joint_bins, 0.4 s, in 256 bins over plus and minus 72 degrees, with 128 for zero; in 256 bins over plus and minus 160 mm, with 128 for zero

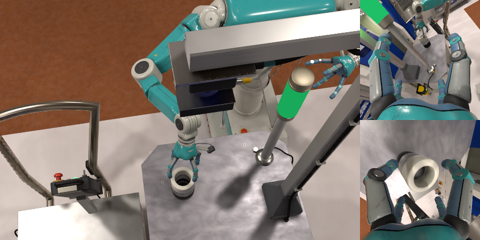R joints 50 66 -28 93 -121 88 -91, 575 -451 165, 44 -14 -89, 38 -86 33, 106, tips 0 -60 123, 60 0 123, 0 60 123, -60 0 123. L joints 33 29 -5 141 -108 69 -79, 372 75 305, 35 -92 -18, -91 -38 17, 126, tips 0 73 123, 73 0 123, 0 -73 123, -73 0 123. Torso joints 365. Camera 1054 -519 1537, -44 6 -90, 16 99 -2

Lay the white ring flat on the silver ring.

120 141 141 157 130 134 143 216 128 128 128 128 128 128 128 128 128 128 128 128 128 128 128 128 128 128 128 255 128 128 128 128 128 128 128 128 128 128 128 128 127
